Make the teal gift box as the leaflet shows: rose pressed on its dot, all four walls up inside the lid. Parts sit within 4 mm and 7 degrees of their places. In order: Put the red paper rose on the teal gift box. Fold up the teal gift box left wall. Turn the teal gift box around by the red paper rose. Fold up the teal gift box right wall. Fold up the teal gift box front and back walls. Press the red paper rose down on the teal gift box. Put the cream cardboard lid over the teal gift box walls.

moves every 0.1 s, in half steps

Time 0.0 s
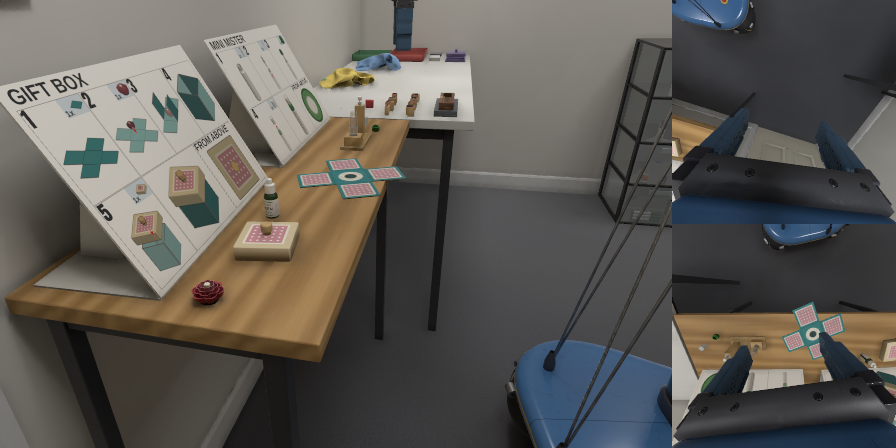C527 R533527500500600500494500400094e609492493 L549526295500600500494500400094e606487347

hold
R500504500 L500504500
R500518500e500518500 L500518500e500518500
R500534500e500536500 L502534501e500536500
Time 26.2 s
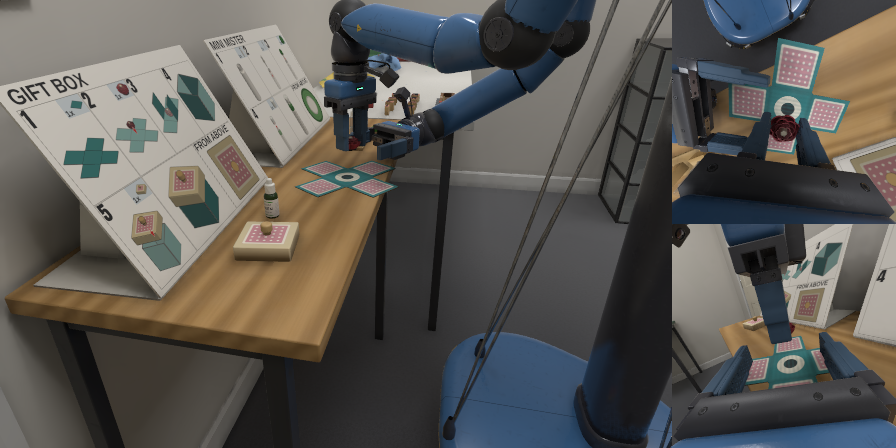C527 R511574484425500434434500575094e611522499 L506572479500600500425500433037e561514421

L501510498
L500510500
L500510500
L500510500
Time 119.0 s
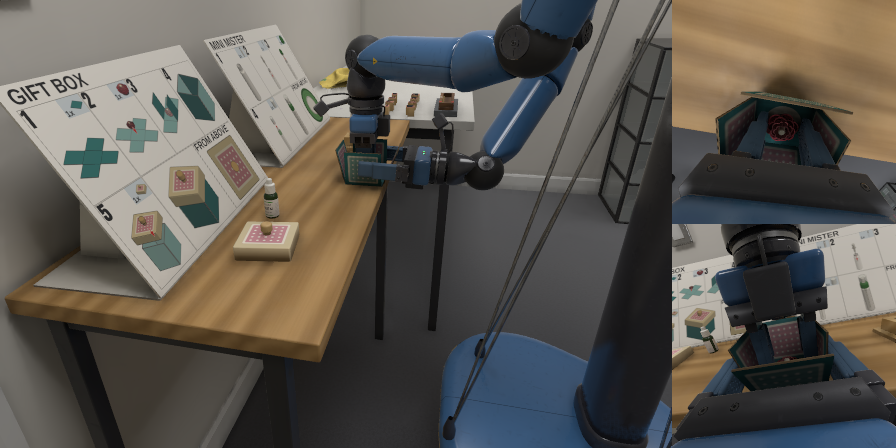C527 R512578476403496522522500598094e612522499 L514587477501600501521499598044e566517417

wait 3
L500498500
L499498497
hold
L500500496
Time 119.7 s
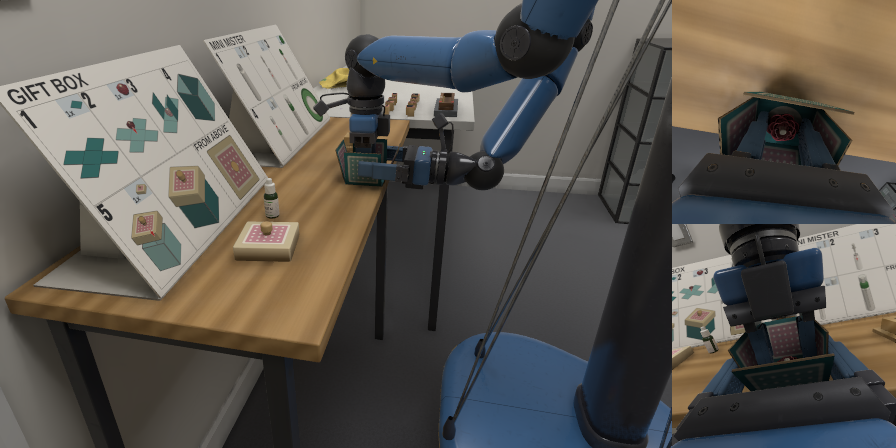C527 R512578476403496522522500598094e612522499 L514587477501600501521499598044e566517417

hold
hold
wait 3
L500502500
L499506502
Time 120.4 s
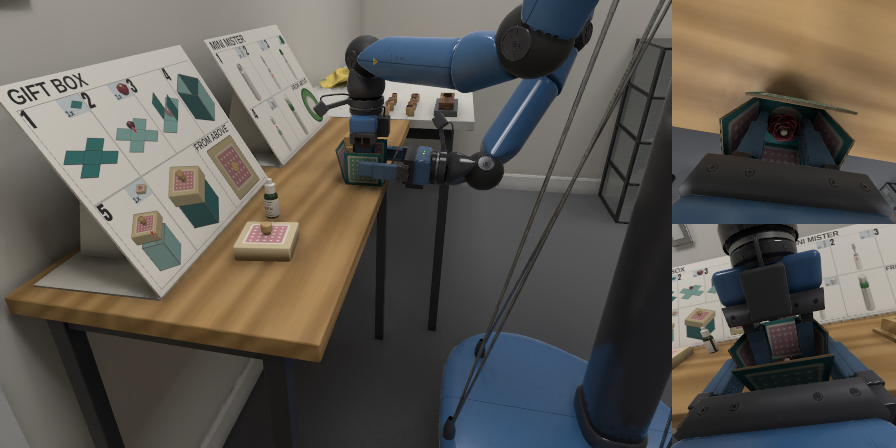C527 R512578476403496522522500598094e612522499 L514587476501600501521499598044e566517417

L499506502
L500504500
L500506500
L500508500
R496500502
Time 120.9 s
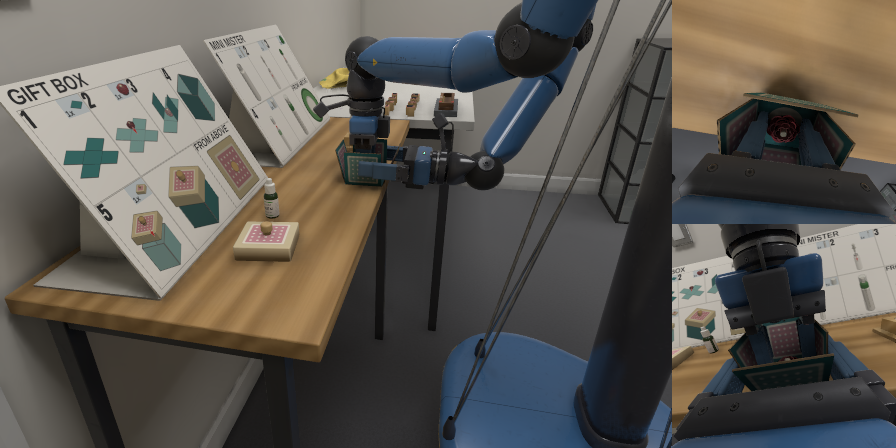C527 R512578476403496522522500598094e612522499 L514588477501600500521500598044e566517417

R494502503499500497500
R489502503
R489502503499500497500
R488502505499500497500
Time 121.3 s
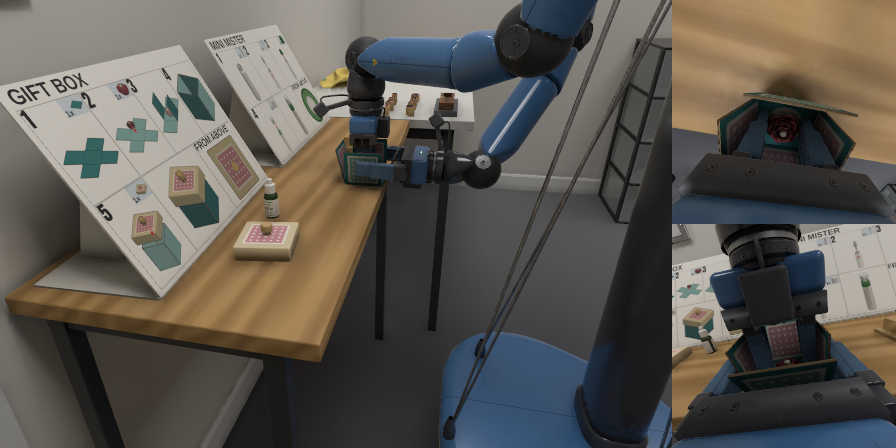C527 R511578477402497522522500598094e611522499 L514588477501600500521500598044e565517417

R488504505499500497500
R485504505499500497500
R485502505499500497500
R485502505498500496500
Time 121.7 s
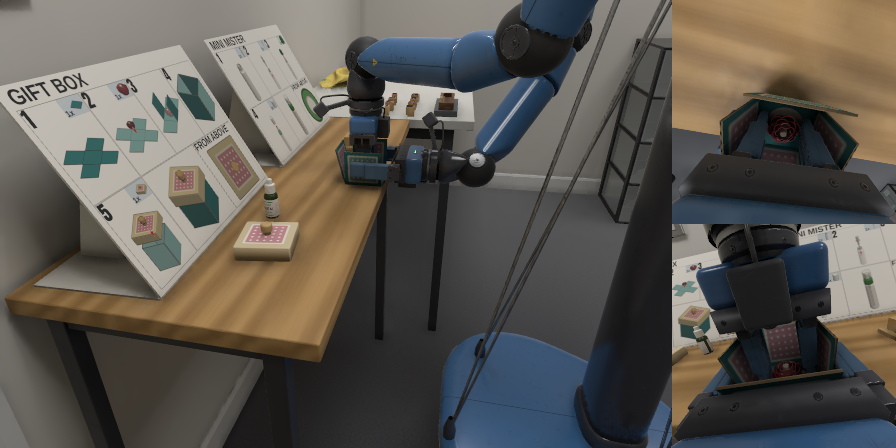C527 R508579478402499522522500598094e611522498 L514588477501600500521500598044e566517417

R486504504498500496500
R486504504500500496500
R486504504
R488502505499500497500
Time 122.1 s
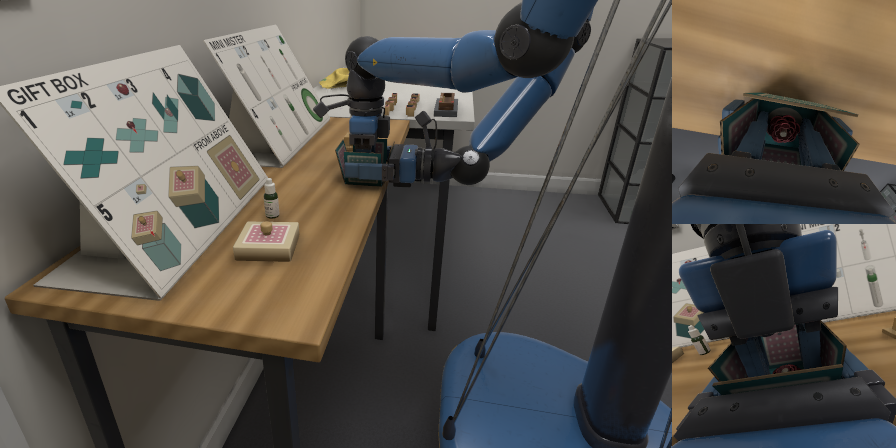C527 R505579479402502522522500598094e610522498 L514588477501600500521500598044e565517417

R489502503
R491500504499500497500
R492500502
R495500501
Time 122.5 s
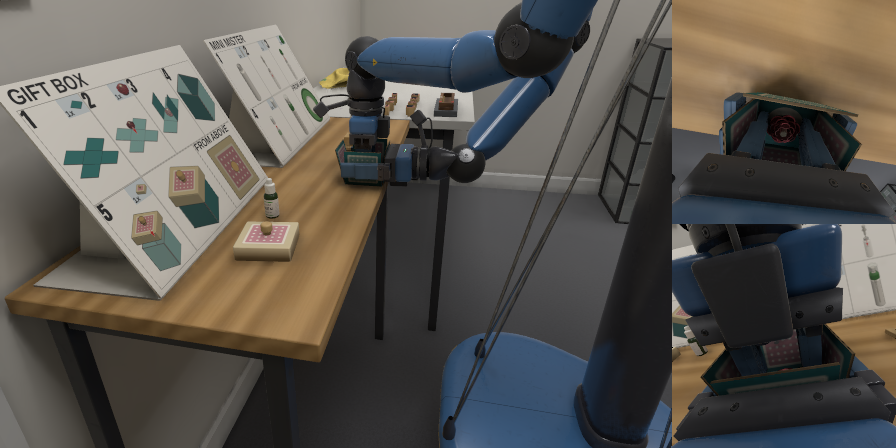C527 R504579479402503522522500598094e610522498 L514588477501600500521500598044e565517417

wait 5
R497500501500500500497
hold
R497500501
R497500501498500499496
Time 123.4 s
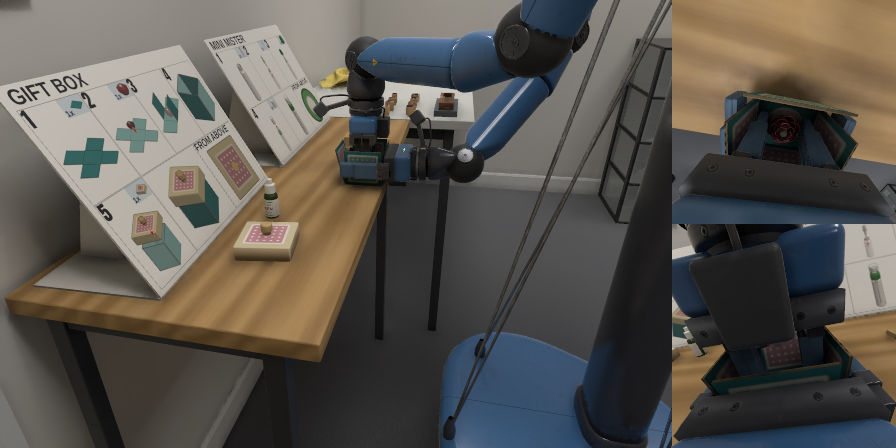C527 R503579479402503522522500598091e609522497 L514588477500600500521500598044e565517417

hold
R496500502
R496500502500500500497
hold
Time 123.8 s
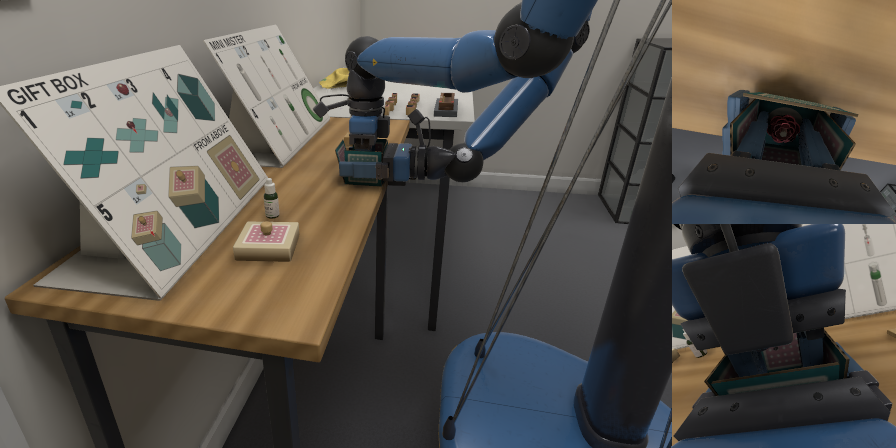C527 R503579479402504522522501598088e609522498 L514588477500600500521500598044e565517417

R497502501
R497502501501500498497
hold
hold
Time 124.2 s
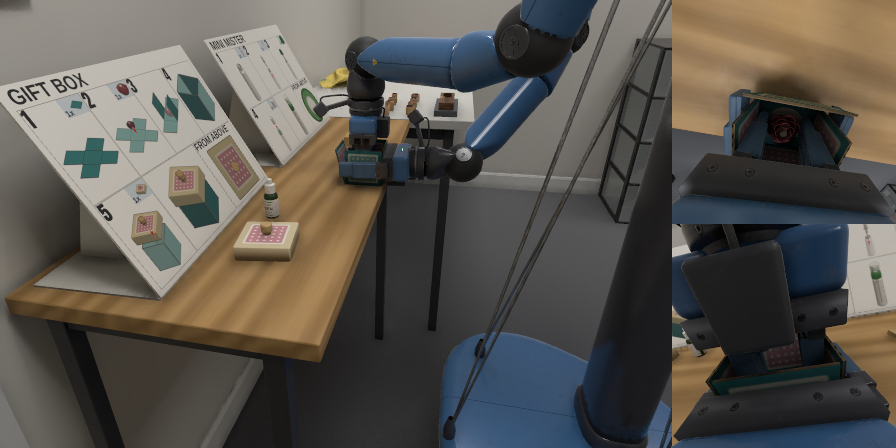C527 R503579479402504522522500598085e609522497 L514588477500600500521500598044e565517417

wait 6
R497500501500500500497 L501504498
R497500501500500500508 L501500498
L501494498
L501488498
L502480501
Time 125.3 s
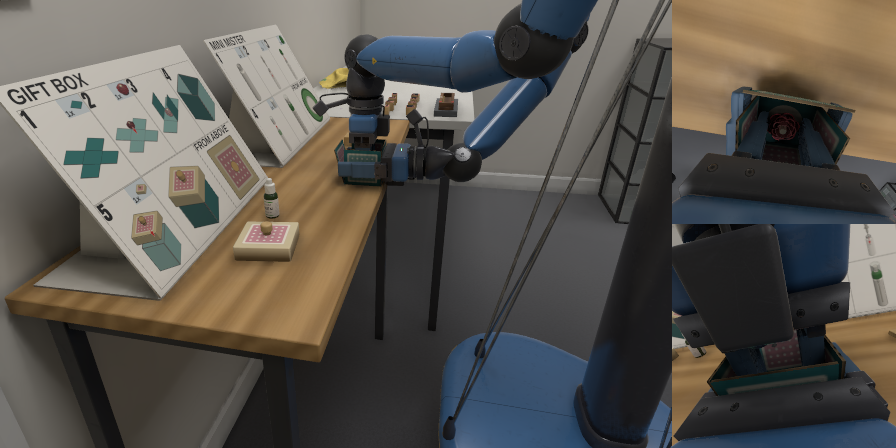C527 R502579479402504522522500598083e609522497 L514587477501600501521499598043e566517417

R502500501500500500490 L503474499
L503466499
R502500501500498500497 L500460500
L500456500
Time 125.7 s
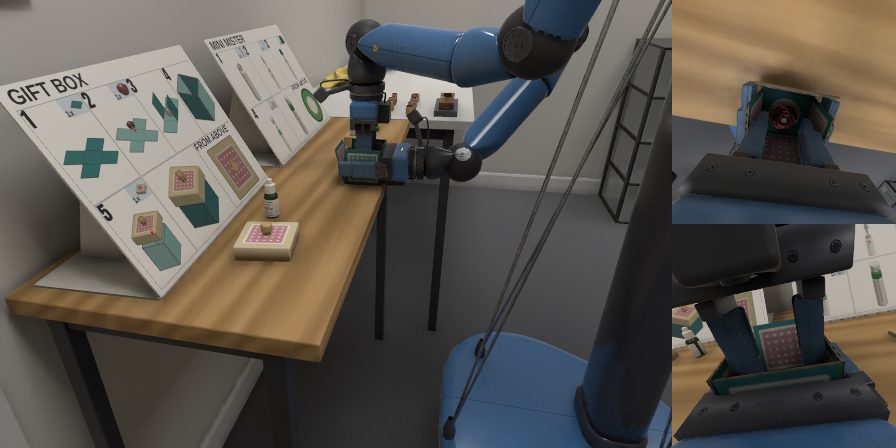C527 R502579479402504521521500598083e609522498 L514581477501600501521499598044e566517416

R502502501500500500500 L499454497
L499450497
R498500499500500500497 L500456500
L502468501
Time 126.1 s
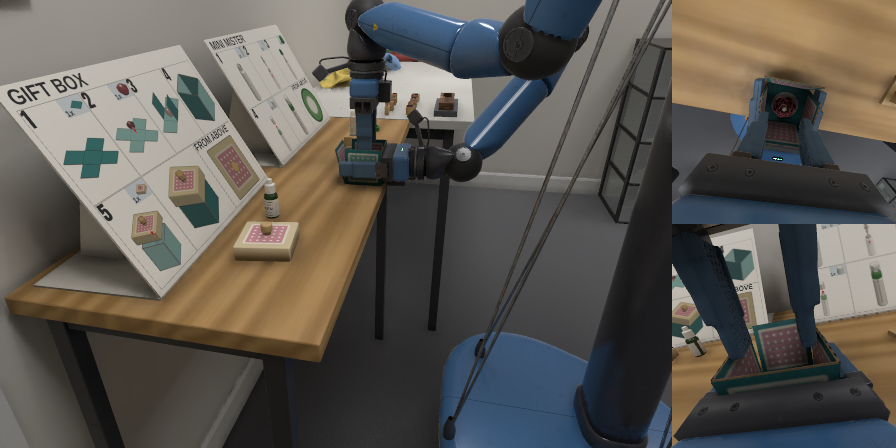C527 R503580480402504521521500598081e609522498 L514570477501600501521499598044e566517416

R498500499500500500496 L501476503
L499486502
R501500498500500500503
hold
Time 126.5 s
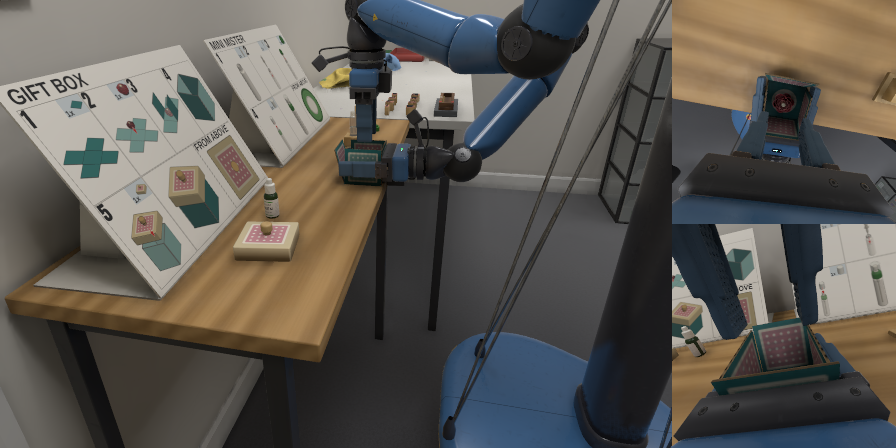C527 R502580479402504521521500598077e609522497 L514566477501600501521499598044e566517417

R500500500
hold
R500500500500500500497
hold
R500500500500500500496
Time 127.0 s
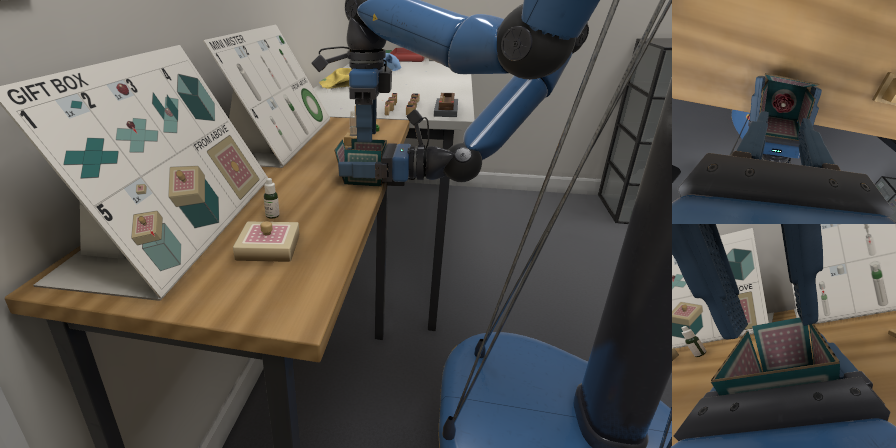C527 R502580479402504521521500598081e609522497 L514566477501600501521499598044e566517417

R500500500500500500509
hold
hold
hold
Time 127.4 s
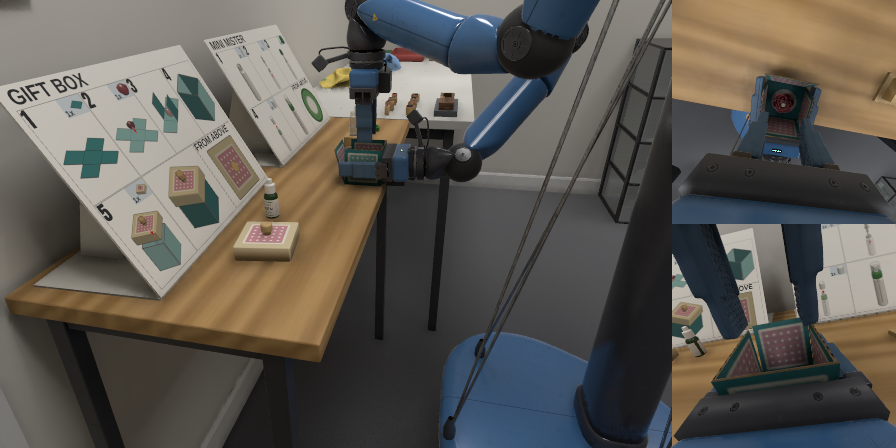C527 R502580479402504521521500598080e609522497 L514566477501600501521499598044e566517417

hold
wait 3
L497496489500498500503
L494492478
L491490472500496500500
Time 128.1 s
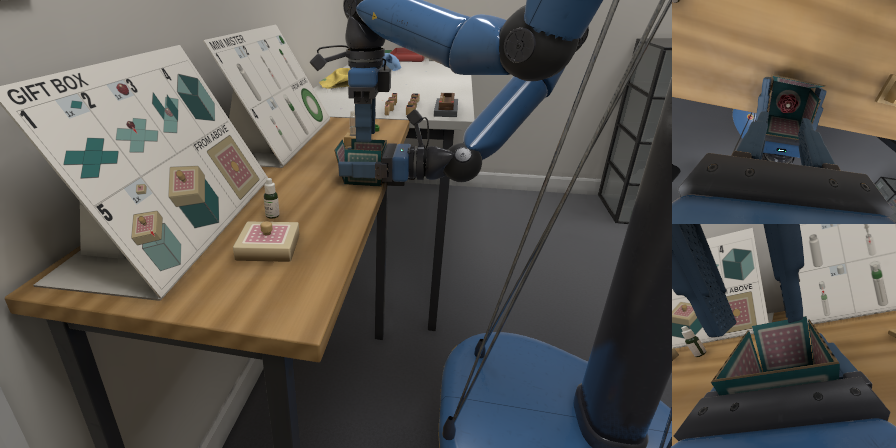C527 R502580479402504521521500598080e609522497 L513565474501600501520499598046e566517416

L490488469500494500496
L488488465500494500500
L485490459497494501491
L482492455497494501500
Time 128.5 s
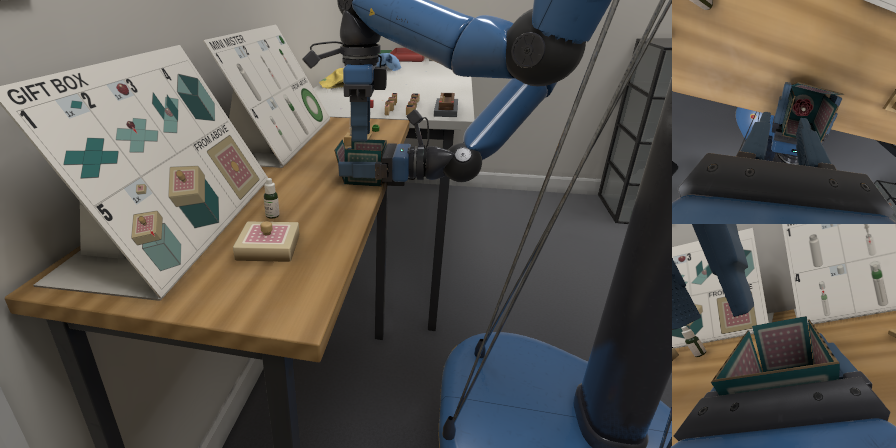C527 R502580479402504521521500598080e609522497 L510563465501600500515500599038e567518412

L481492454499492502500
L478494450499492502500
L475496444499492502500
L471498439500492500500
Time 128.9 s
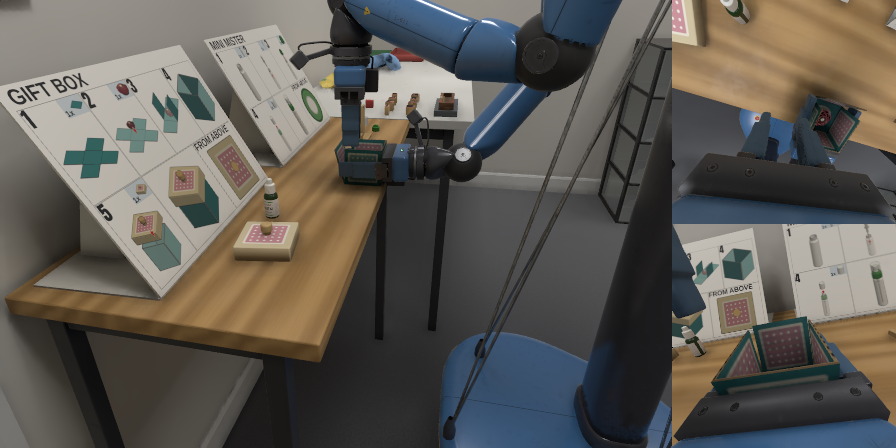C527 R502580479402504521521500598080e609522497 L505562454500600500509500600038e568519408

L465500433500490500503
L458502422500488500500
L453504414500488500500
L450506415497488501495
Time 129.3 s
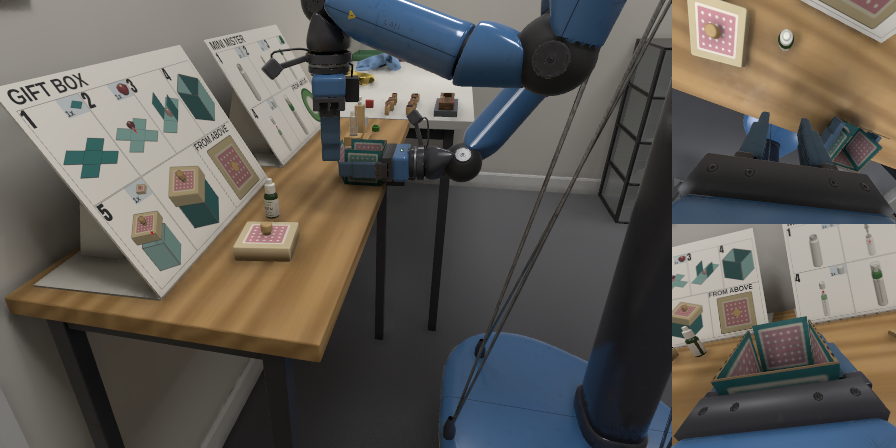C527 R502580479402504521521500598080e609522497 L496563436500600501500499600041e567520403

L447508416497488501500
L447508420500488500500
L451508429500488500505
L457510442499488502500
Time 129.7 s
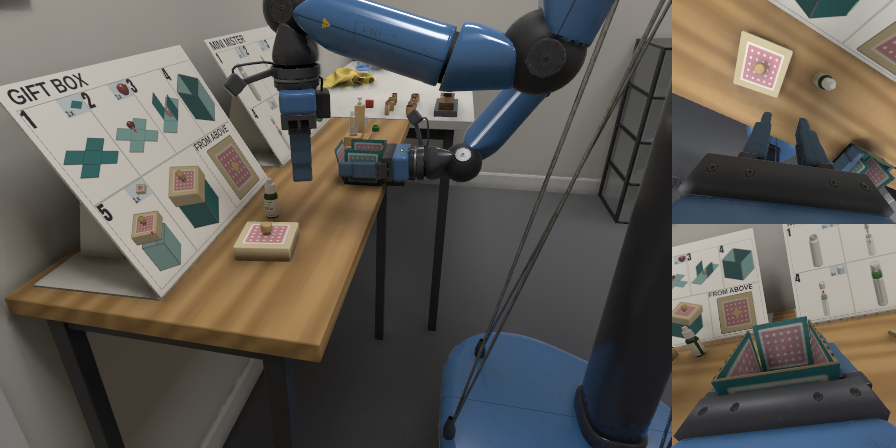C527 R502580479402504521521500598080e609522497 L486564421501600501492500600036e562519400

L462510454499488502500
L470512464499490502500
L475514471499494502500
L476516474500496500500
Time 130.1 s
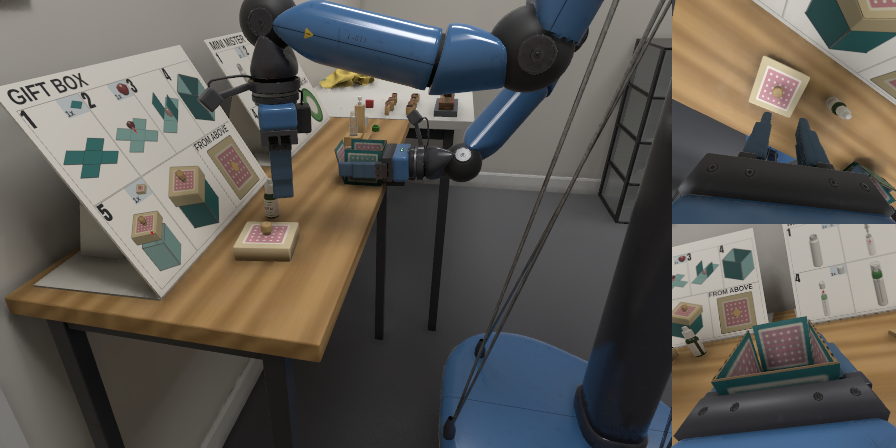C527 R502580479402504521521500598080e609522497 L479568412500600500485500599036e558518399

L476516477498496499500
L481518482499496502500
L484518488499496502500
L488518493500496500500
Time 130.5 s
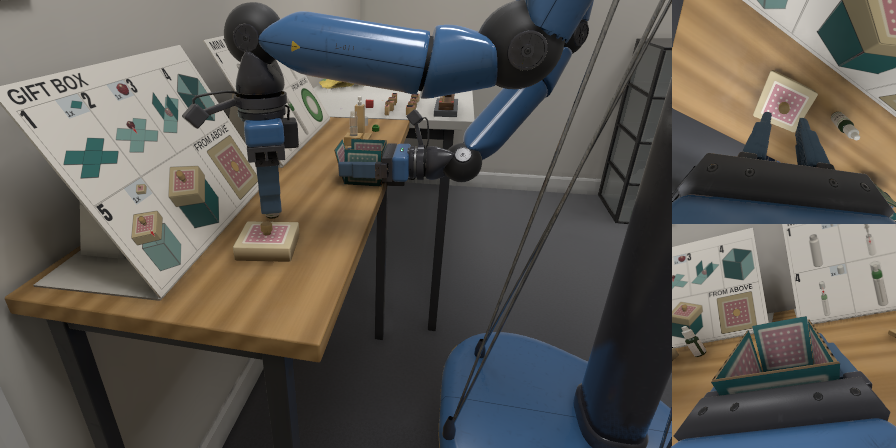C527 R502580479402504521521500598080e609522497 L475572408500600500482500598036e554516398

L490516494
L491514495500498500500
L492512498
L496508500499498502500
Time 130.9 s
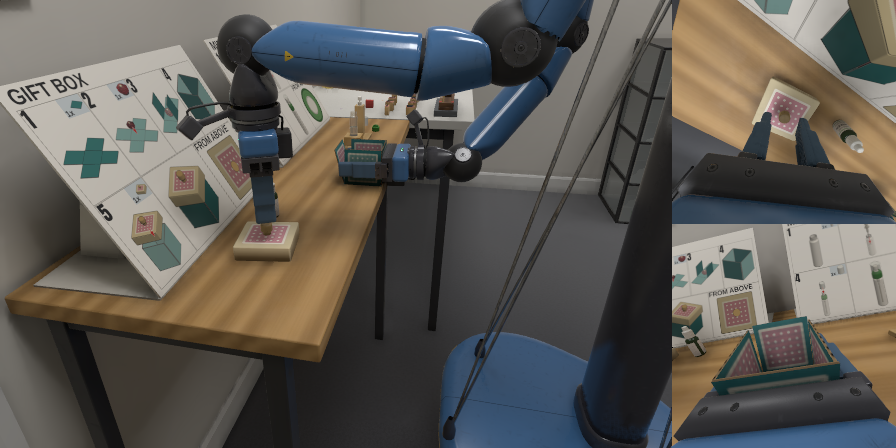C527 R502580479402504521521500598080e609522497 L473575407500600500480500598036e552516398

hold
L502500501500500500500
hold
hold
L501506498500500500503
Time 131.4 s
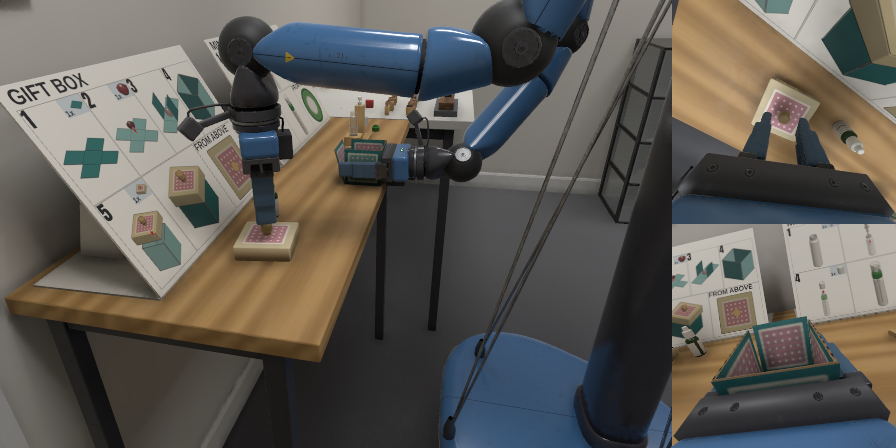C527 R502580479402504521521500598080e609522497 L473575408500600500480500598036e552516398

L501512498500500500496
L498516499
L497516501500500500494
L500518500500500500505
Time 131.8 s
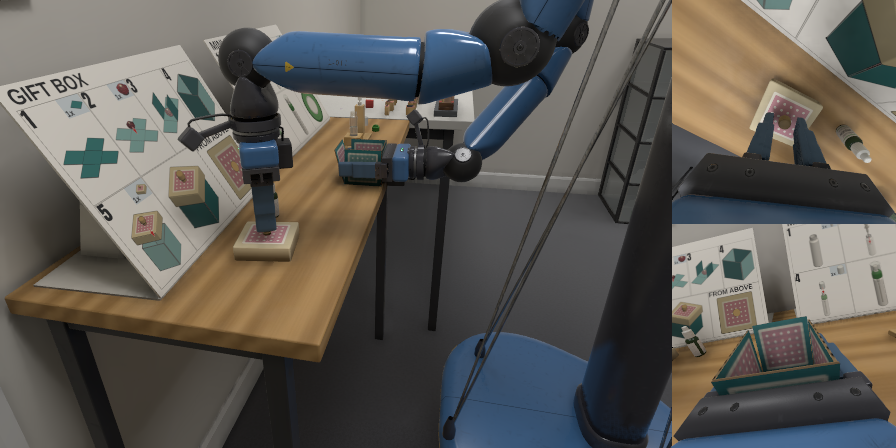C527 R502580479402504521521500598080e609522497 L473579407500600500480500598030e552515398

L502518501
L502516501
L500510500
hold
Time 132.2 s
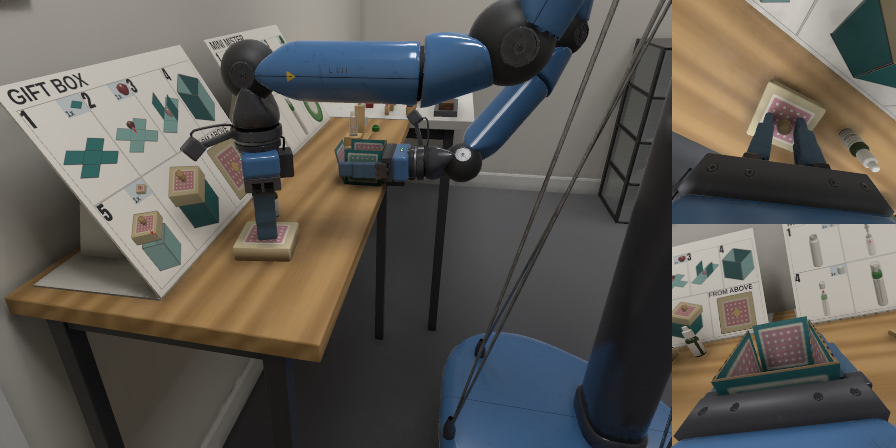C527 R502580479402504521521500598080e609522497 L473582407500600500480500598030e552515398

L500500500500500500503
L500500500500500500470
hold
hold
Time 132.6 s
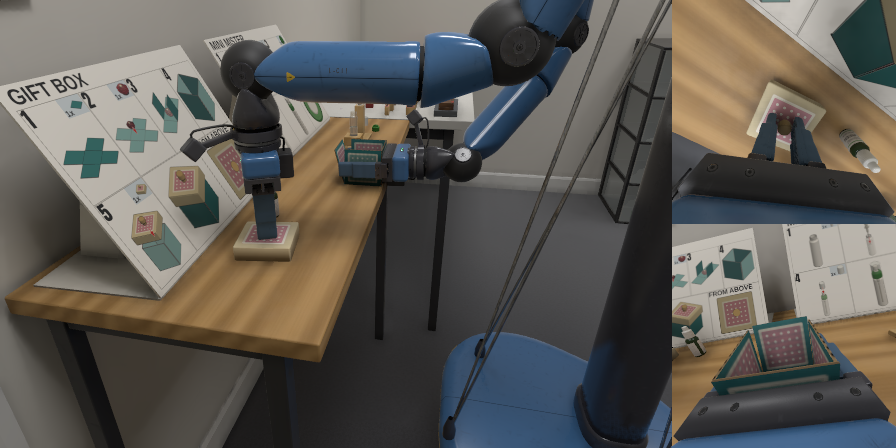C527 R502580479402504521521500598080e609522497 L473582407500600500480500598017e552515398

hold
hold
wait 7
L500496500
L502492501
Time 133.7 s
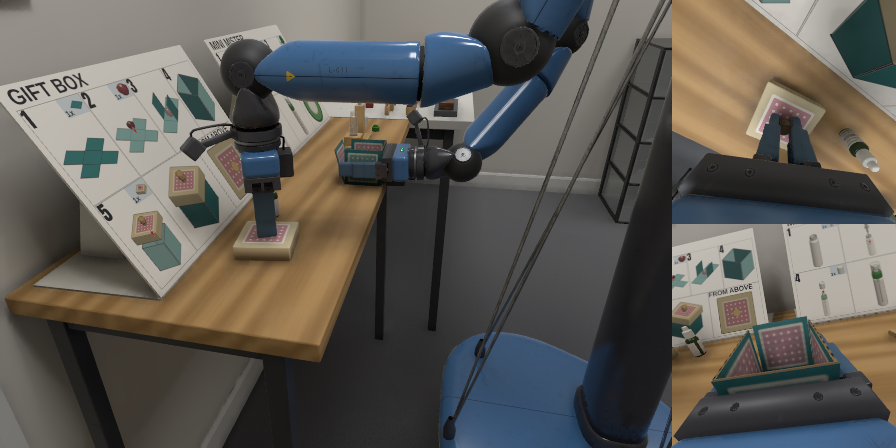C527 R502580479402504521521500598080e609522497 L473581407500600500480500598016e552515398

L502490501
L502488501
L502486501
L504484500
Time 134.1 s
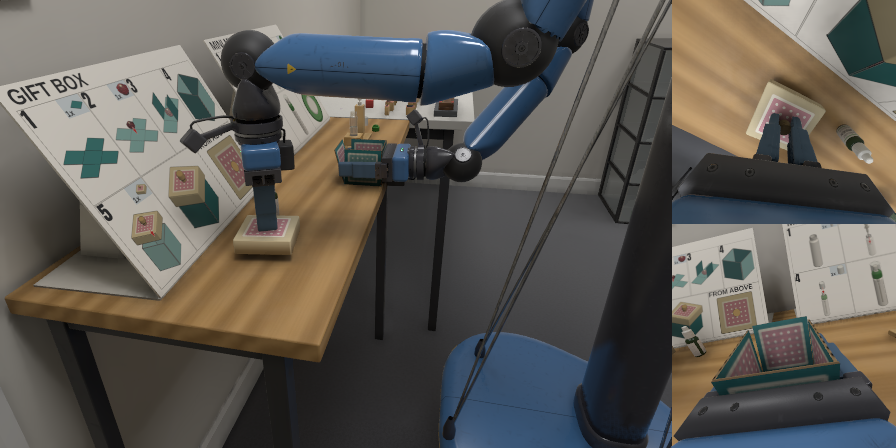C527 R502580479402504521521500598080e609522497 L473579408500600500480500598016e552516398

L504484500
L504482500
L506482501
L509480501
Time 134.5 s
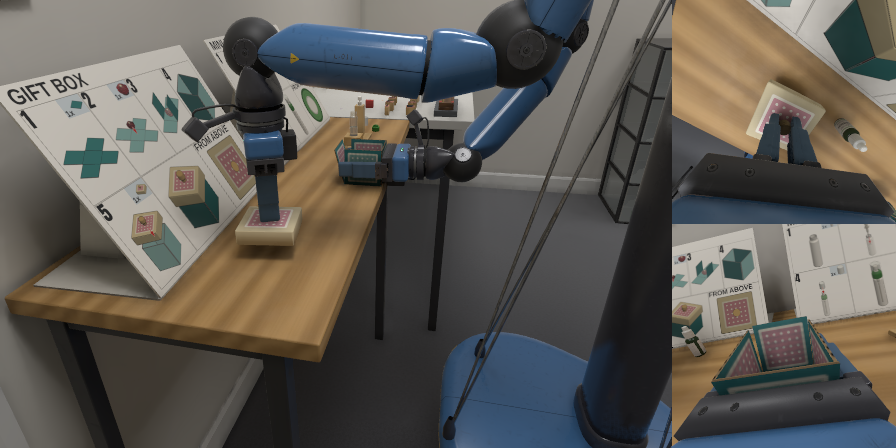C527 R502580479402504521521500598080e609522497 L475575408500600500480500598016e554516398

L517478503501502498500
L525478505
L535476511501502498500
L543474518499504497500
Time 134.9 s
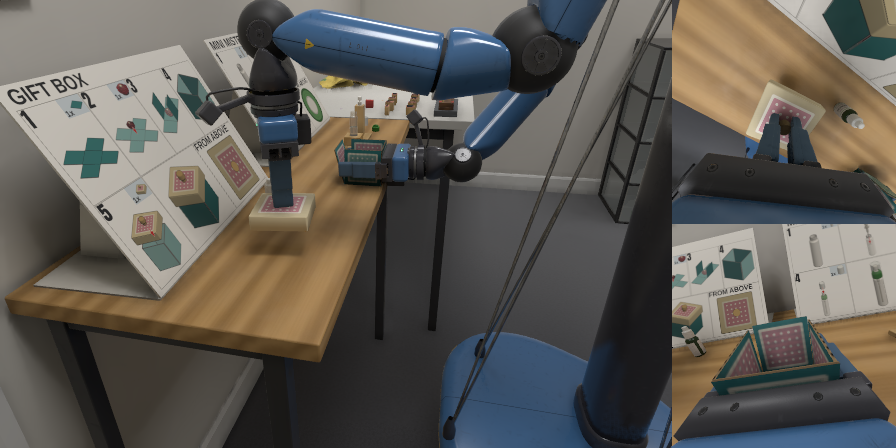C527 R502580479402504521521500598080e609522497 L481570410500600500481500598016e558518398

L545474522
L544476524501502498500
L542478527501504498500
L540482530
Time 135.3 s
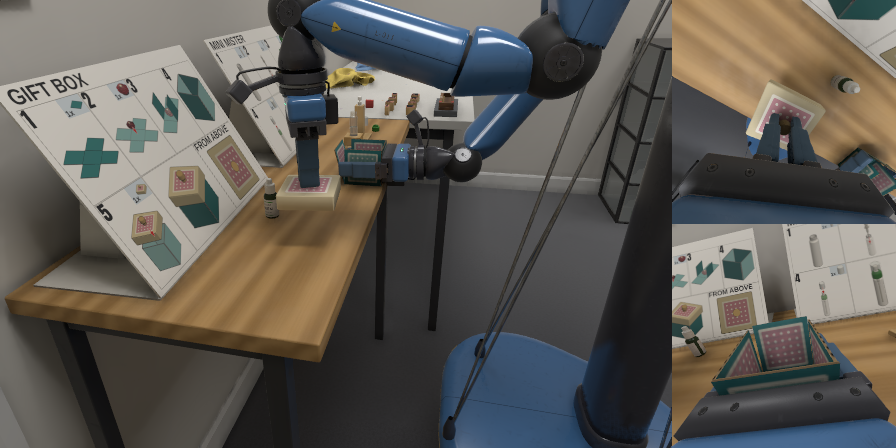C527 R502580479402504521521500598080e609522497 L490564415501600500484500599016e566520398

L534484541499504497500
L531486550500504496500
L526488562502504497500
L524490570502504497500
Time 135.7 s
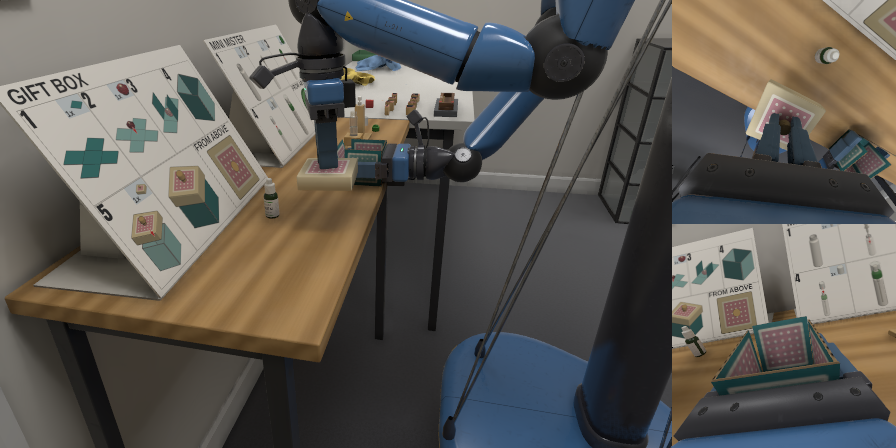C527 R502580479402504521521500598080e609522497 L497562427503600500487500599016e568520400

L520490572500504496500
L516490575500504496500
L514490578500504496500
L513490580499504495500
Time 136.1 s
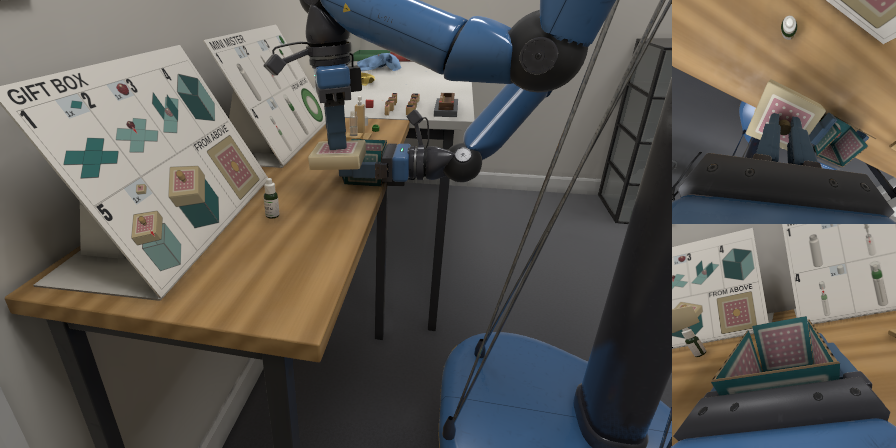C527 R502580479402504521521500598080e609522497 L500560444507600499490501600016e565519405

L513494577499504495500
L510494573498504496500
L509496563499504497500
L509496556500504496500
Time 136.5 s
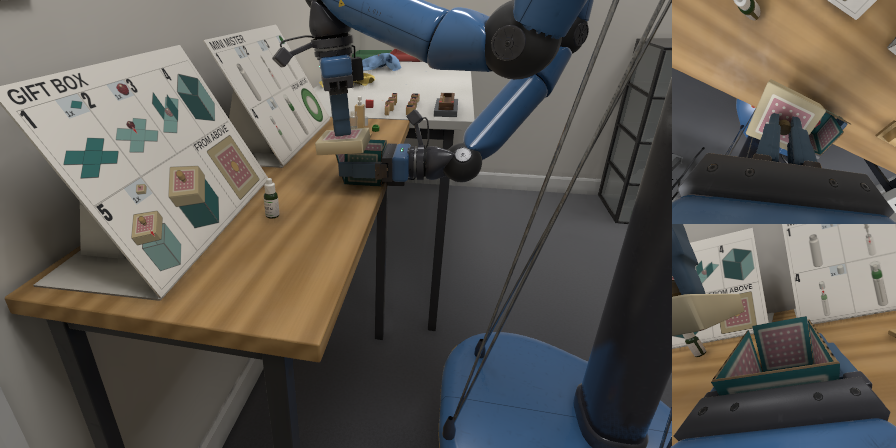C527 R502580479402504521521500598080e609522497 L503559459510599497493503600016e560516413

L508498549500502496500
L508500546499500497500
L508502542499500497500
L507502539500500496500
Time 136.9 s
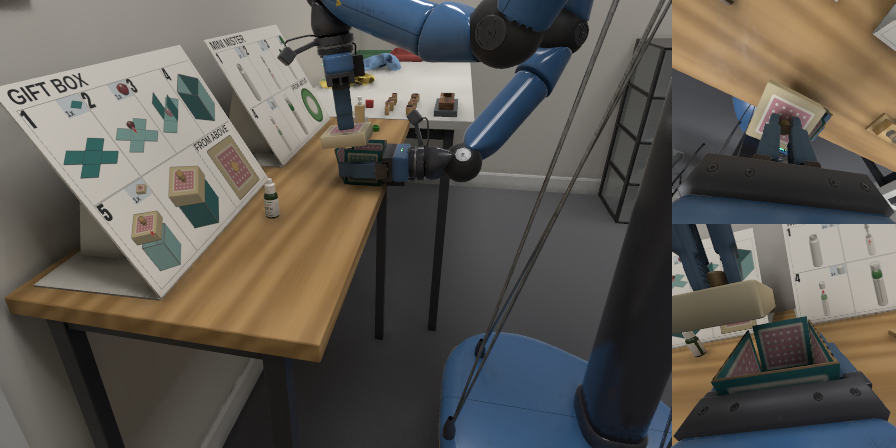C527 R502580479402504521521500598080e609522497 L504559469513599496494504600016e557514419

L508502535500500496500
L508502530499500497500
L507502527499500497500
L507502523499500497500
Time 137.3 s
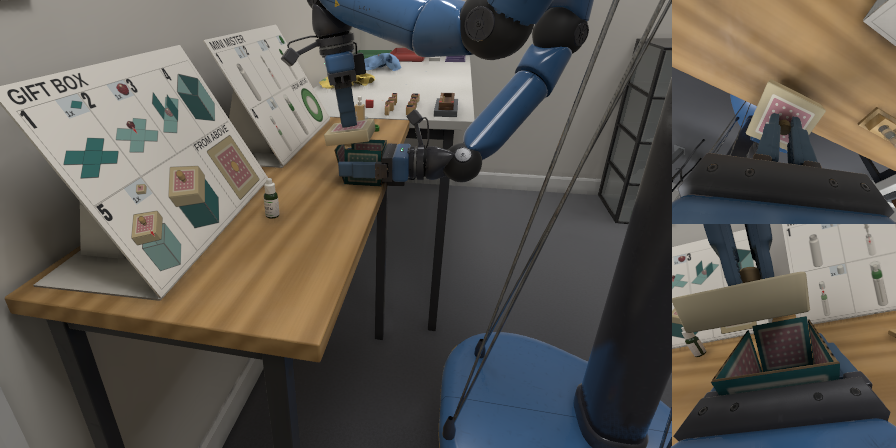C527 R502580479402504521521500598080e609522497 L506560476516599496494505600016e555511423

L506504517499500497500
L505504515
L502502508501500498500
L501500503
